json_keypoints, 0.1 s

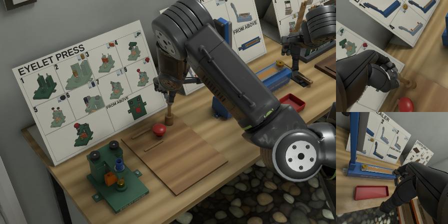R 466 89 279, 0 0 -100, 100 0 0, 81, tips 13 -10 103, 18 89 104, 3 89 105, -11 90 102, -24 88 86. L 522 410 112, 0 0 -100, -98 -17 0, 16, tips 12 -23 104, 20 -52 105, 5 -53 105, -8 -35 47, -18 -34 43. Base. Camera -425 475 939, 73 -5 -68, -5 -100 1
{"right": {"points": [466.1, 88.8, 398.8, 415.6, 88.8, 278.9, 516.2, 88.6, 278.7], "thumb": [12.5, -10.3, 103.3], "index": [17.8, 89.0, 104.3], "middle": [3.3, 89.5, 105.3], "ring": [-10.6, 89.9, 102.2], "little": [-23.7, 87.8, 85.8]}, "left": {"points": [522.2, 410.1, 232.4, 504.3, 407.0, 112.4, 540.2, 413.3, 112.4], "thumb": [12.1, -23.5, 104.2], "index": [20.3, -52.2, 105.4], "middle": [5.1, -52.8, 104.8], "ring": [-8.3, -34.6, 47.5], "little": [-18.1, -34.1, 43.2]}, "base": [0.0, 0.0, 0.000]}

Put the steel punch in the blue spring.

{"right": {"points": [465.9, 88.8, 398.9, 415.5, 88.8, 278.9, 516.1, 88.7, 278.8]}, "left": {"points": [522.3, 410.3, 254.3, 511.6, 408.5, 134.3, 532.7, 412.2, 134.3], "thumb": [14.3, -44.4, 97.2], "index": [18.2, -40.6, 101.4], "middle": [4.8, -43.4, 100.9], "ring": [-8.4, -34.7, 47.2], "little": [-17.8, -34.1, 43.2]}, "base": [0.1, 0.0, 0.000]}
